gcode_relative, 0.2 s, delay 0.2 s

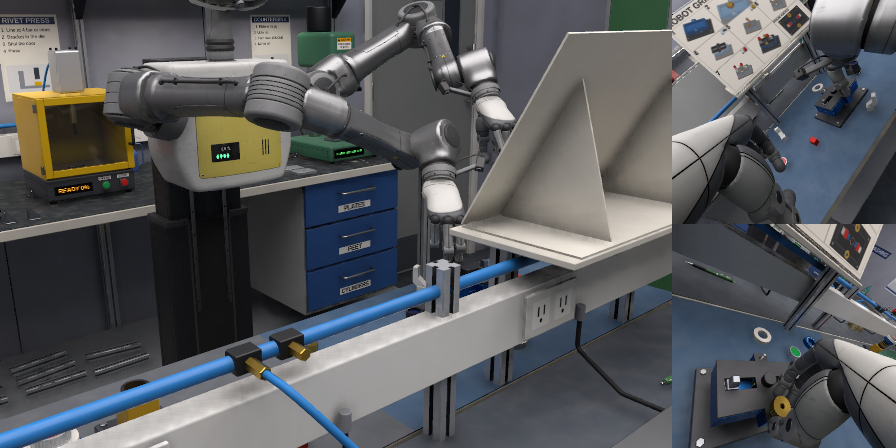R 633 146 85, 0 -1 -100, 77 -64 1, 20, tips 15 31 134, 26 69 135, 6 67 135, -11 47 60. L 501 419 213, 0 0 -100, -94 34 0, 12, tips 16 -31 122, 18 -71 123, 7 -47 80, -11 -43 71. Camera 1452 -762 501, -76 59 -27, 62 79 -2

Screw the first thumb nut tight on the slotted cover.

T1 G91 G1 X0.3 Y-0.4 Z0.1 A0.1 B0.0 C24.1 S27.0
T2 G91 G1 X-0.2 Y-0.2 Z0.2 A0.0 B0.0 C0.0 S11.9
